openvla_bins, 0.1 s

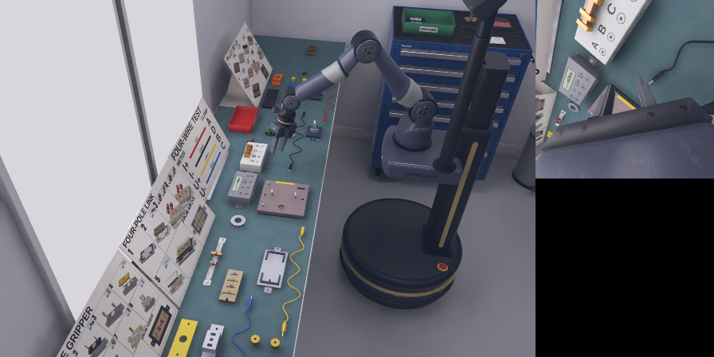R 38 -121 2014, -23 82 52, 69 -23 68, 40. Base. Camera 1335, 0 -76 -65

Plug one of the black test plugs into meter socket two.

132 128 130 114 143 131 93 128 128 128
